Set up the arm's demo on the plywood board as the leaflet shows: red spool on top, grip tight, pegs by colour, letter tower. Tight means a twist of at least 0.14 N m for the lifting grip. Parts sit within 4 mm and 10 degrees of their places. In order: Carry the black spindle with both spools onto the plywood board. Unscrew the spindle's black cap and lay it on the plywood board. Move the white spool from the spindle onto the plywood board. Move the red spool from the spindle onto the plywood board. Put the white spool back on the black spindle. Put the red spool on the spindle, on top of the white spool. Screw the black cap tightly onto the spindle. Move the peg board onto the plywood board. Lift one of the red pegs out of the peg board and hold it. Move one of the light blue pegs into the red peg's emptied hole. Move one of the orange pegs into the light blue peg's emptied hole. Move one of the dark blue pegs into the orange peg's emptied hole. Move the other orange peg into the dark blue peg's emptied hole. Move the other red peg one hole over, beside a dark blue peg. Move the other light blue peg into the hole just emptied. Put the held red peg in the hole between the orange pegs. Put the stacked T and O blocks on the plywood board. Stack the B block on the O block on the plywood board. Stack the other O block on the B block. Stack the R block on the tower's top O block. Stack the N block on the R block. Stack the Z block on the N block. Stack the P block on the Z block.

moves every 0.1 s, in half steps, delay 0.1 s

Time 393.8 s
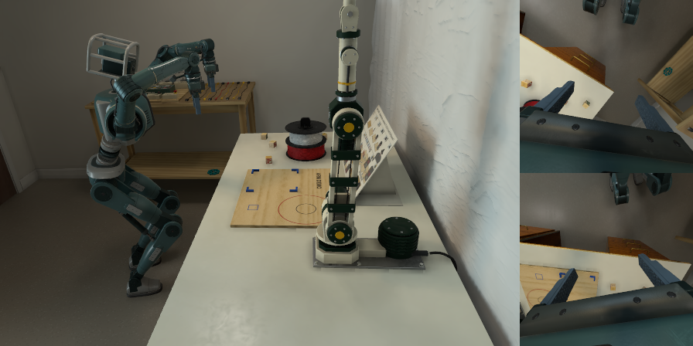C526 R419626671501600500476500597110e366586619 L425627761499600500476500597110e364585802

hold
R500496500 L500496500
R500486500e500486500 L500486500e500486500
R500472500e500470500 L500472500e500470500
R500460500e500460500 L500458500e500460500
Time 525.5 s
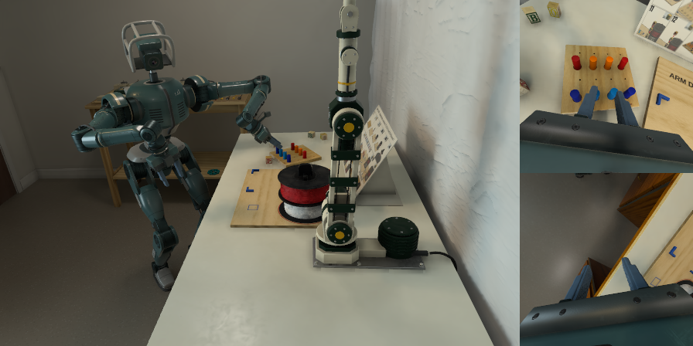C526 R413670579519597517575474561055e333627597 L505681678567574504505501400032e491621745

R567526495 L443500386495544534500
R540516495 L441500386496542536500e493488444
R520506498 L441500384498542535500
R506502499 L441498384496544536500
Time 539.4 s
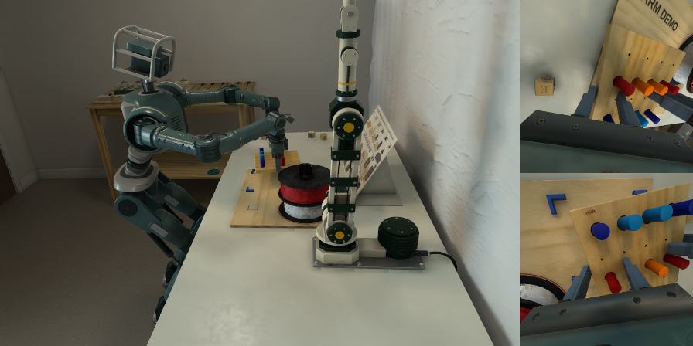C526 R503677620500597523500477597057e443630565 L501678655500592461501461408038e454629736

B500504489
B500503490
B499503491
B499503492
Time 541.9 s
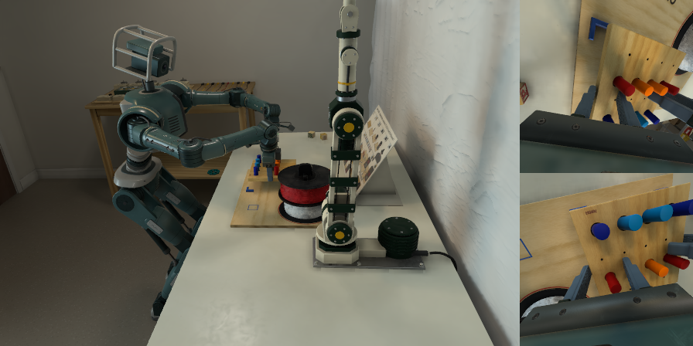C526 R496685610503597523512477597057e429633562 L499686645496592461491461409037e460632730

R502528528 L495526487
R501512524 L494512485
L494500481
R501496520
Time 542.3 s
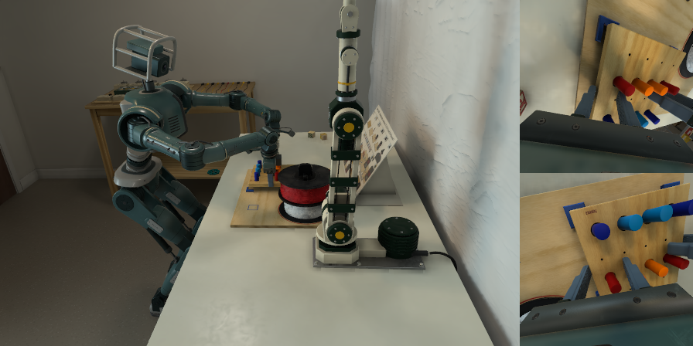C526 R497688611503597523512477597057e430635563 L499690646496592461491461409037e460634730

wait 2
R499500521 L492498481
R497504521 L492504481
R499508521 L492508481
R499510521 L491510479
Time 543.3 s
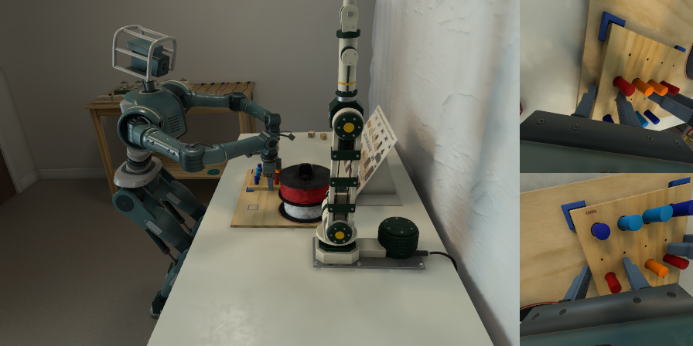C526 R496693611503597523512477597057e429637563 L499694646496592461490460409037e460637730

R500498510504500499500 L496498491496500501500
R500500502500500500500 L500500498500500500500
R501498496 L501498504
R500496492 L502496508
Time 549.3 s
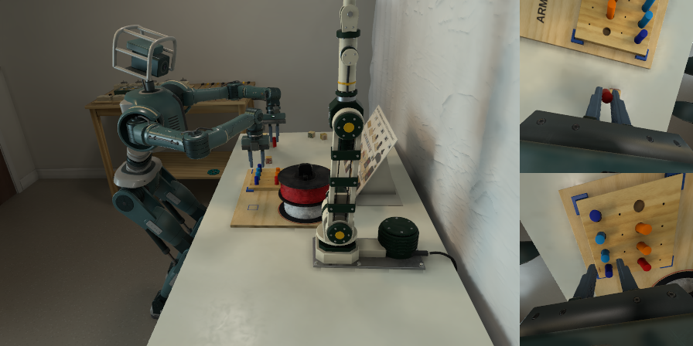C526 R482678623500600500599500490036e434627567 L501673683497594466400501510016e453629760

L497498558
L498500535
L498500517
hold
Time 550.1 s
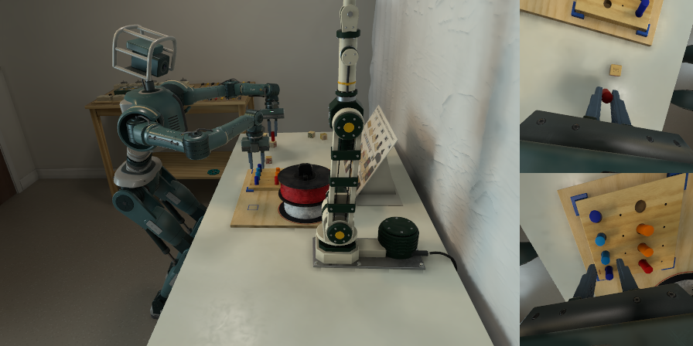C526 R482680623501600500600499490036e434628567 L500673694497594466401500510016e450629766

R498538502
R500538502
R500536500
R500530500
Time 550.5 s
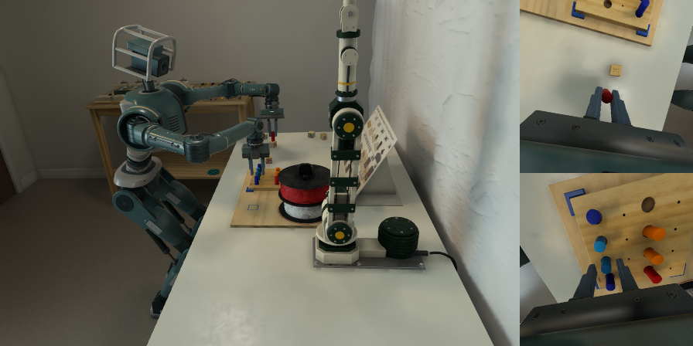C526 R482688623500600500600500490036e434631567 L500673694497594466401500510016e450629766

R500518500
hold
hold
hold
R500500500500502500464
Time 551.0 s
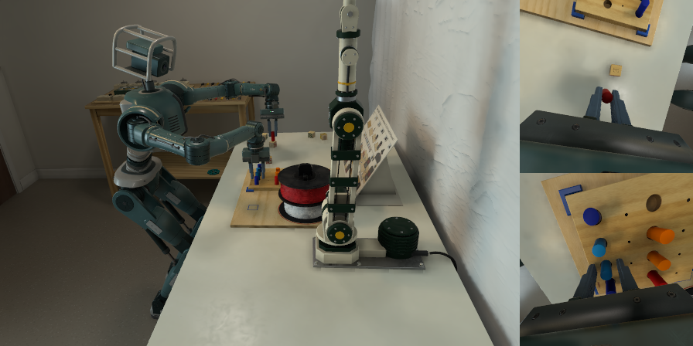C526 R482690623501600500600499490036e434633567 L500673694497594466401500510016e450629766

hold
hold
hold
hold
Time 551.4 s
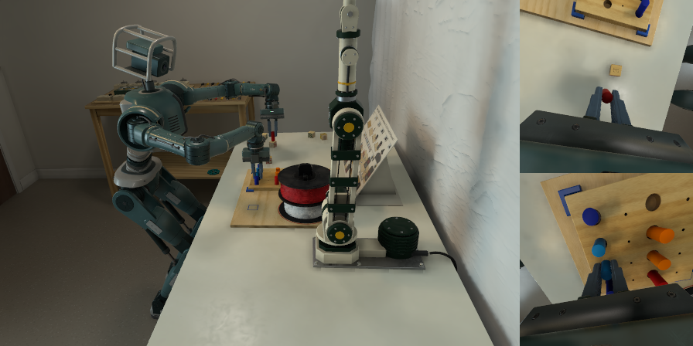C526 R482690623501600500599499489017e434633567 L500673694497594466401500510016e450629766

hold
R500492500
R500476500
R500460500
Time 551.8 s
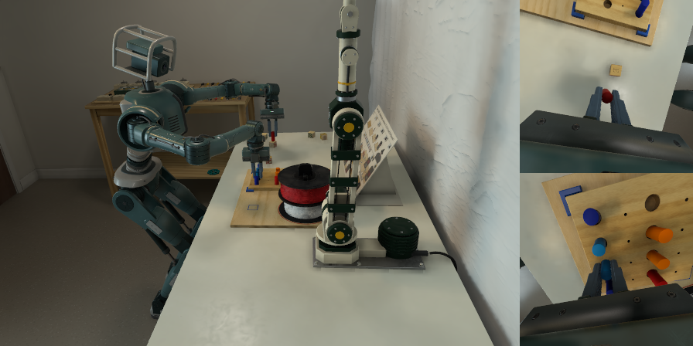C526 R482688623501600500599499489017e434632567 L500673694497594466401500510016e450629766

R500450498
R510446506
R527448520
R547464536
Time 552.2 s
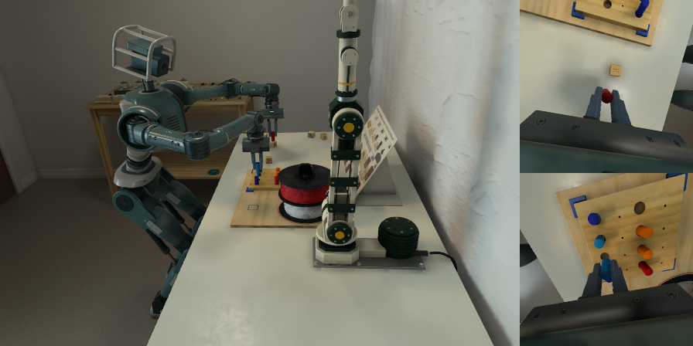C526 R485677625500600500599500489017e436627570 L500672694497594466401500510016e450629766

R565484551
R574498557
R574502557
R560516546
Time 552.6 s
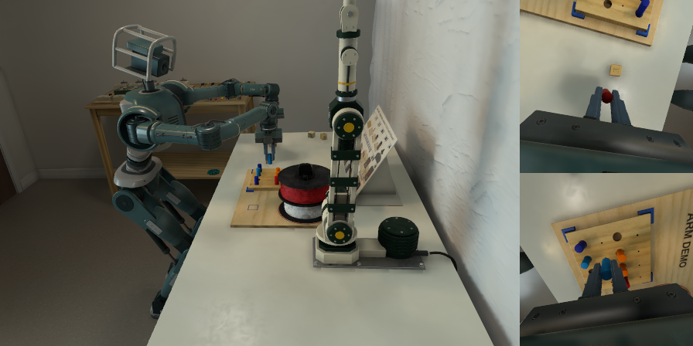C526 R500675637500600500599500489017e445625588 L500673694497594466401500510016e450629766

R537538528
R517550512
R507546503
R502532500
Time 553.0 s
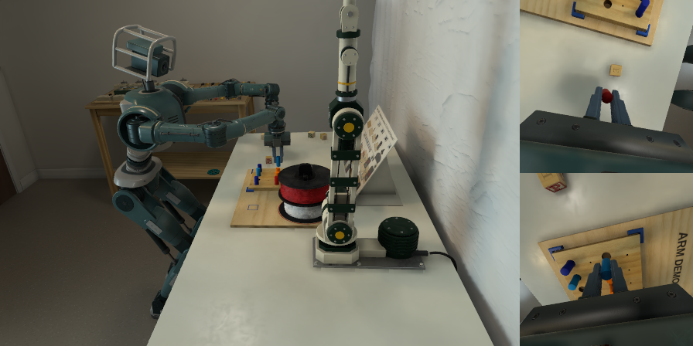C526 R505683641500600500599499489017e447629595 L500672694497594466401500510016e450629766

R500514500
hold
hold
R500506500
R500512500
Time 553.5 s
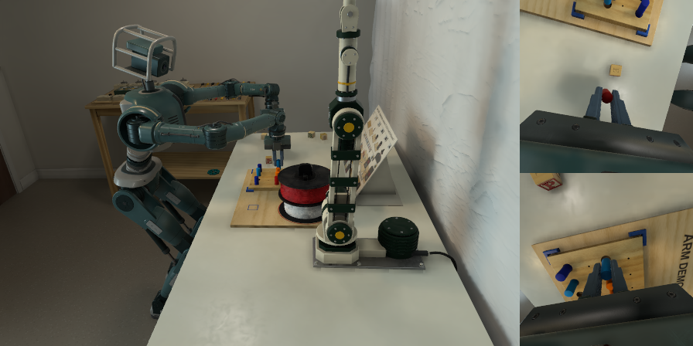C526 R505685641501600500599499489017e447630595 L500673694497594466401500510016e450629766

R498516500
R498518500
R500518498
R502514498
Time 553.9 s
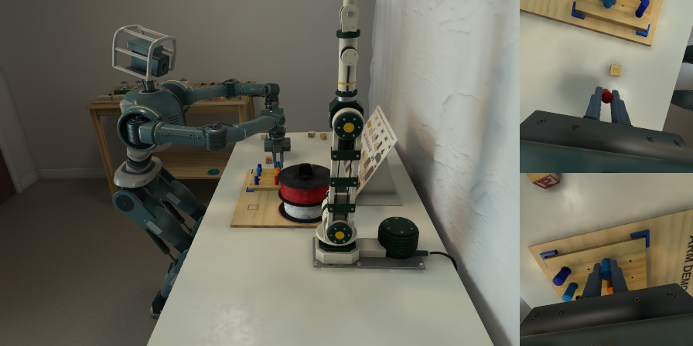C526 R505689641501600500599499489017e447632595 L500673694497594466401500510016e450629766

R500508500
hold
hold
R500502500
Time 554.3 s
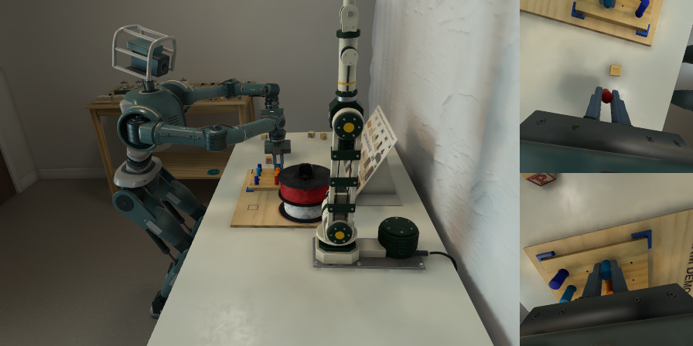C526 R505690641501600499599499489017e447632595 L500672694497594466401500510016e450629766

R500502500502498502519
hold
R500500500500500500500
hold
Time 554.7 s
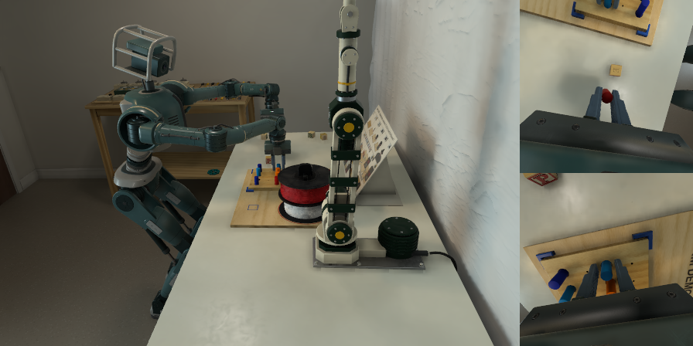C526 R505691641500600500599500490036e447633594 L500673694497594466401500510016e450629766

R500496500
R502482500
R502466498
R499452488
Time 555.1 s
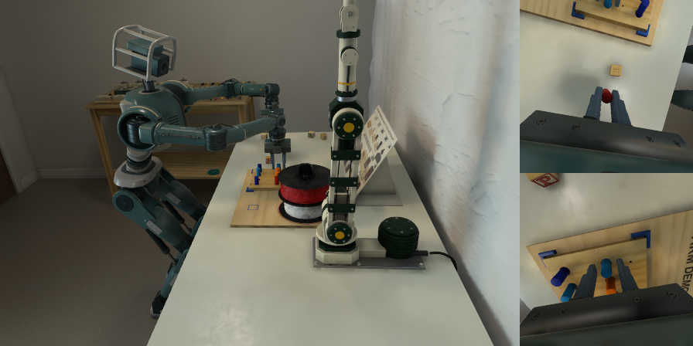C526 R505685640500600500599500490036e447631594 L500673694497594466401500510016e450629766

R496450474
R493476461
R493504450500500502500
R496530464
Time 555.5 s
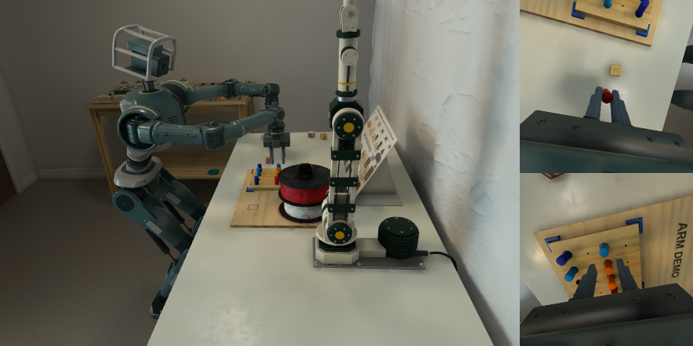C526 R504682632500600501599500490036e445628587 L500672694497594466401500510016e450629766

R498542484
R500540498
R500532500
R500518500
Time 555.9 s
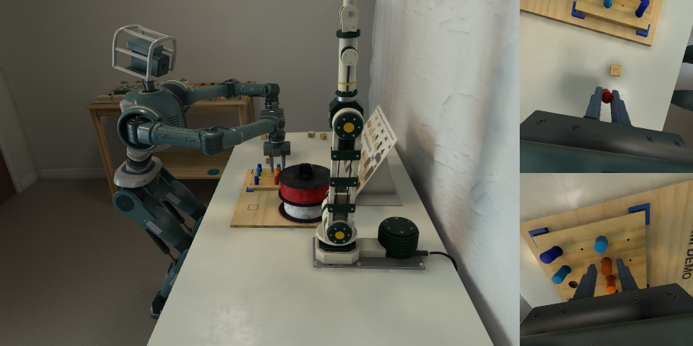C526 R504689631500600500599500490036e444632586 L500673694497594466401500510016e450629766

R500506500
hold
hold
R500500500500500500464
hold
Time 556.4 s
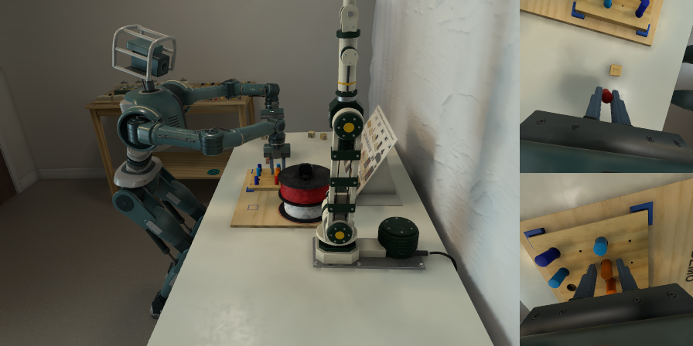C526 R504690631500600500599500490028e444632586 L500673694497594466401500510016e450629766

hold
hold
hold
hold
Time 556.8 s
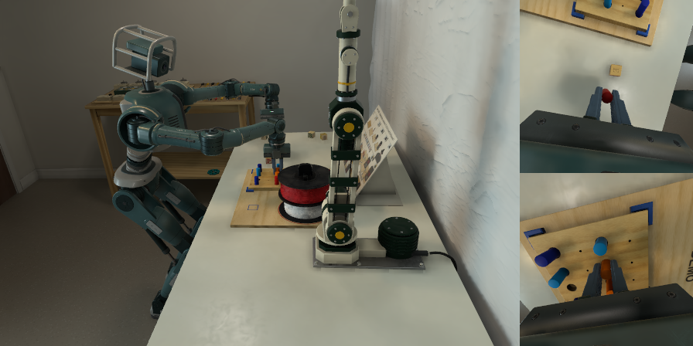C526 R504690631500600500599500490016e444632586 L500673694497594466401500510016e450629766

R500492500
R500476500
R500456500
R500442500
R482442494
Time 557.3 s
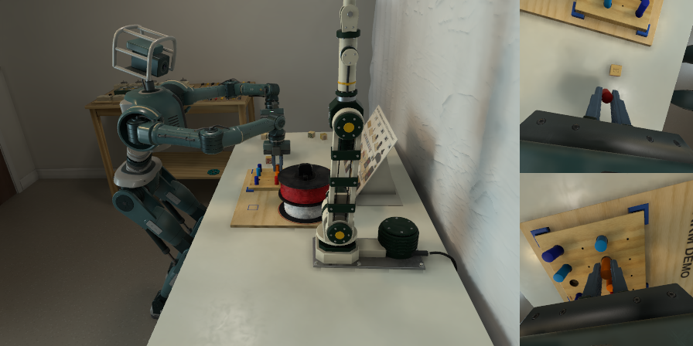C526 R504683631500600500599500490016e444628586 L500673694497594466401500510016e450629766

R453454484
R429472475
R413488471
R420510473
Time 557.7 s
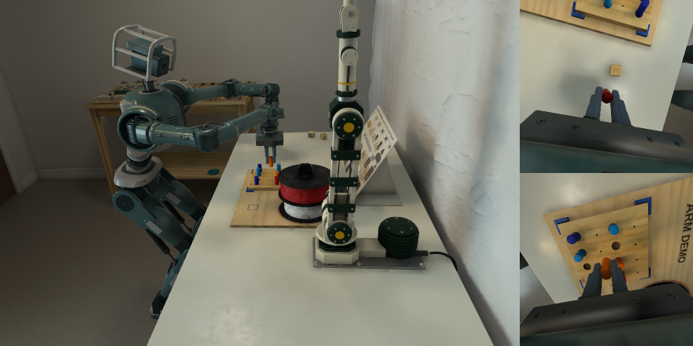C526 R492675627500600500600500490016e438626573 L500673694497594466401500510016e450629766

R444536480
R471550490
R489550496
R498534500
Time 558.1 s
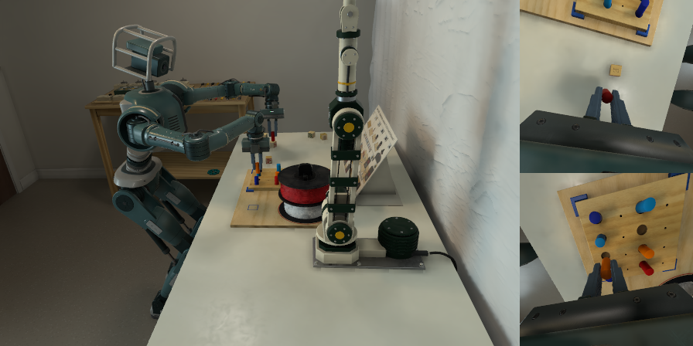C526 R482682623500600500599501490016e434630567 L500673694497594466401500510016e450629766

R500516500
hold
hold
R502502500
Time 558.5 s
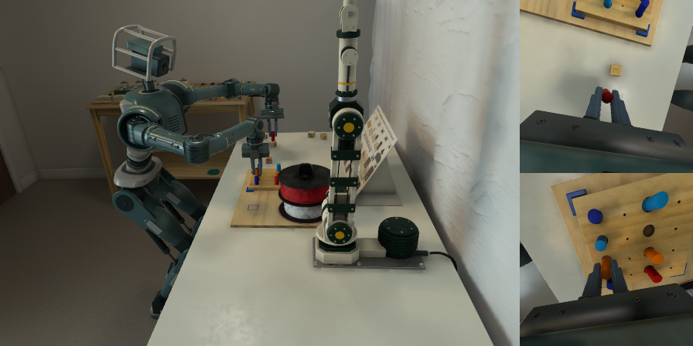C526 R482685623500600500599500490016e433631567 L500673694497594466401500510016e450629766

R502504498
R500508498
R500510500
R500514500
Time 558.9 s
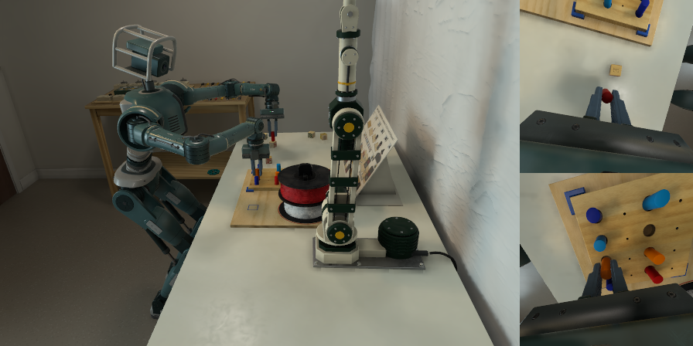C526 R482687623499600500599501490016e433632567 L500673694497594466401500510016e450629766

R500516500
R500516500
R500512500
hold
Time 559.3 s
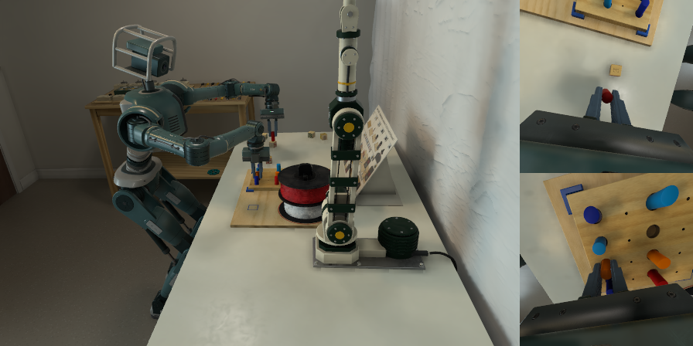C526 R482690623500600500599501490016e433633567 L500673694497594466401500510016e450629766

hold
R500502500500500500519
hold
hold
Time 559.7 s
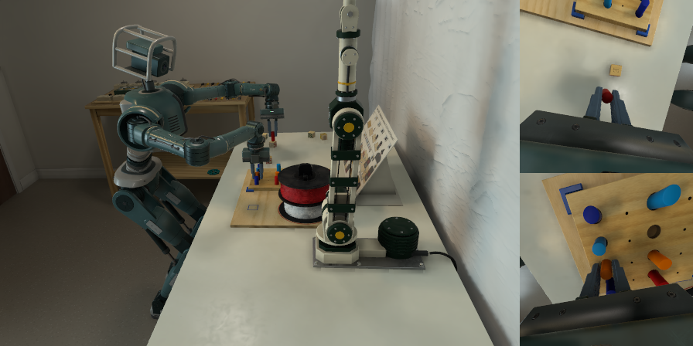C526 R482690623500600500599500490031e433633567 L500673694497594466401500510016e450629766

hold
R500496500
R500476500
R501456506
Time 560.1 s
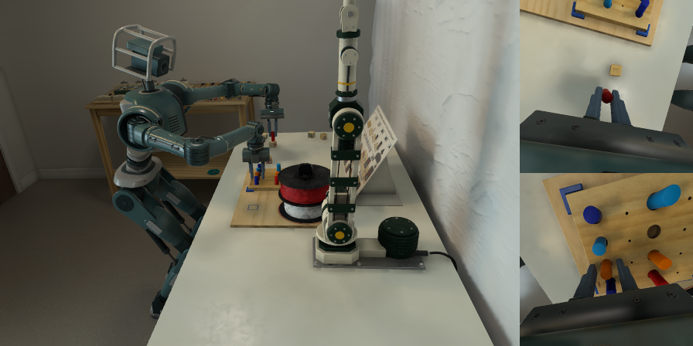C526 R482687623500600500599500490035e433632567 L500673694497594466401500510016e450629766

R504450528e517468519
R506458554e527474539 Le502496500
R510476578
R511498586
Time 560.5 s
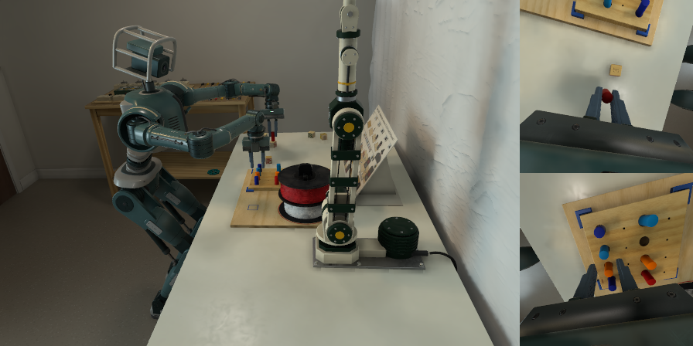C526 R483679634500600500599500490035e439628574 L500672694497594466401500510016e450628766

R506524564500500498500
R504542534
R501546512
R501540504
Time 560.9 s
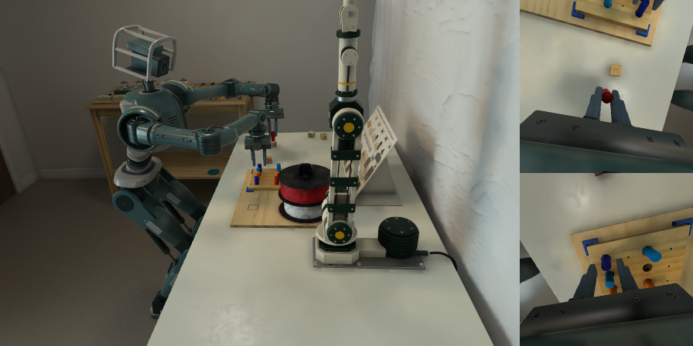C526 R484687643500600500599500490035e442631582 L500673694497594466401500510016e450628766

R500524500
R500508500500500500500
hold
R500500500
R500500500500500500464
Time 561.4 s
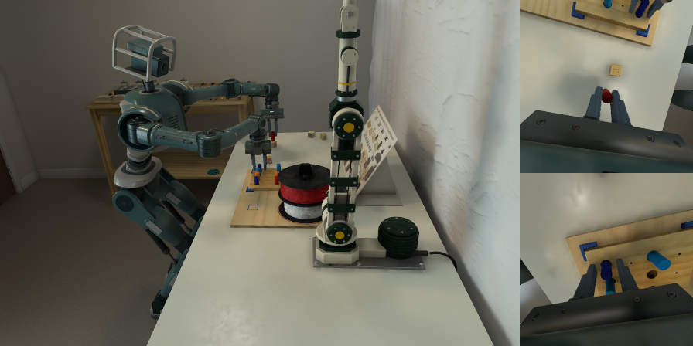C526 R484690643500600500599500490035e442633582 L500673694497594466401500510016e450628766

hold
hold
hold
hold
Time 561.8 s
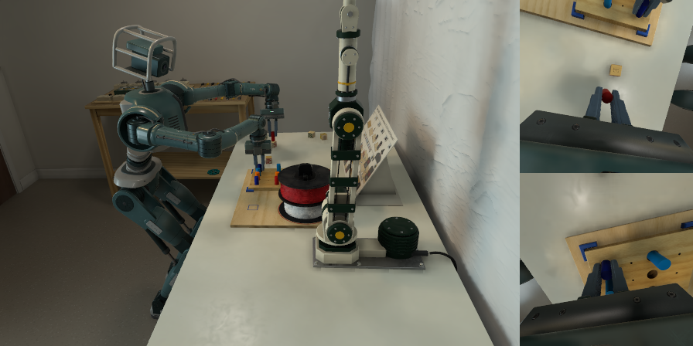C526 R484690643500600500599500490017e442633582 L500673694497594466401500510016e450628766

hold
R500496500
R500484500
R500468500
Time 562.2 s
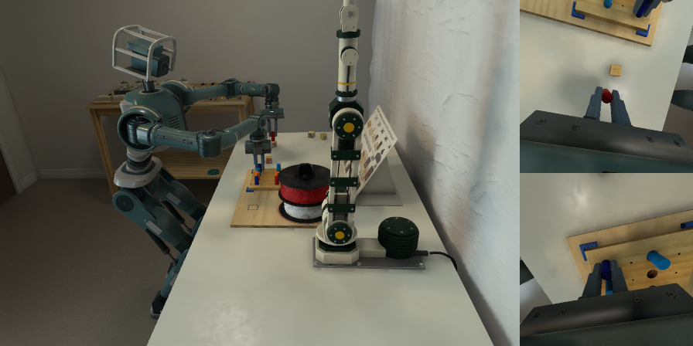C526 R484689643500600500599500490017e442632582 L500673694497594466401500510016e450628766

R500450498
R505438495
R527446482
R554464467
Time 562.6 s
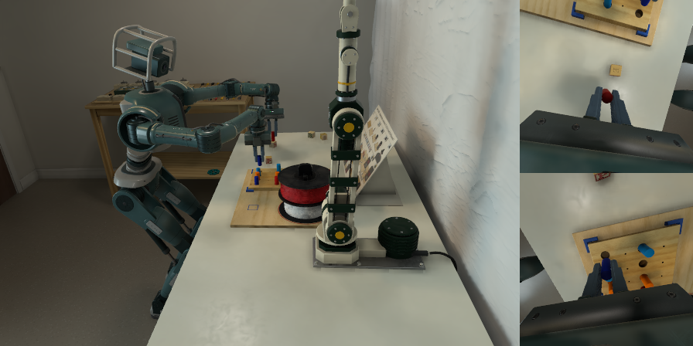C526 R487677642500600500599500490017e442627582 L500672694497594466401500510016e450628766

R572482457
R577498452
R559522462
R536544477
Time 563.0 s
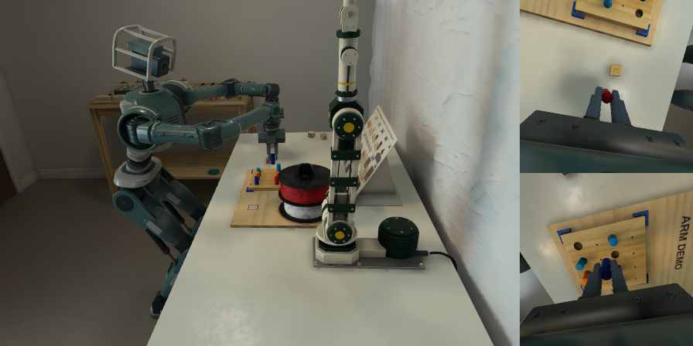C526 R503678632500600500599500490017e444626585 L500673694497594466401500510016e450628766

R518550490
R505544497500500500500
R500526500
R498508500
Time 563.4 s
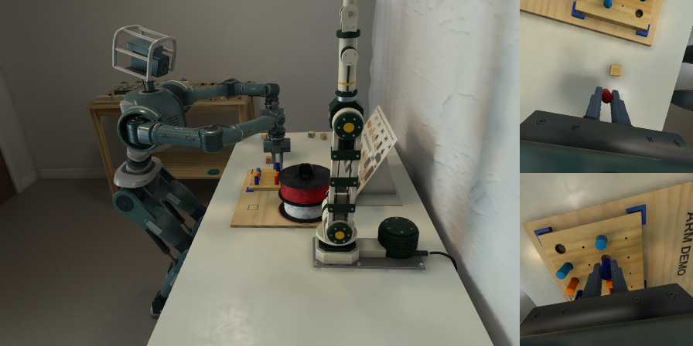C526 R504685631500600500599500490017e444630586 L500673694497594466401500510016e450628766

hold
R500500500
hold
R500506502
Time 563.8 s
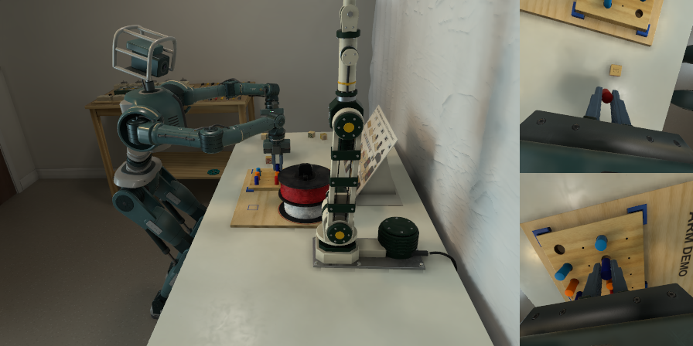C526 R504685631500600500599500490017e444630586 L500673694497594466401500510016e450628766

R500510502
R500516502
R500518500
R500516500
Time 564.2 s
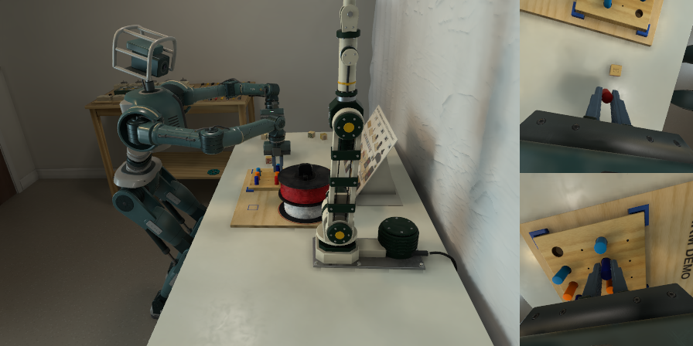C526 R504689631500600500599500490017e444632587 L500673694497594466401500510016e450628766

R500514500
hold
hold
hold
R500502500500500500519
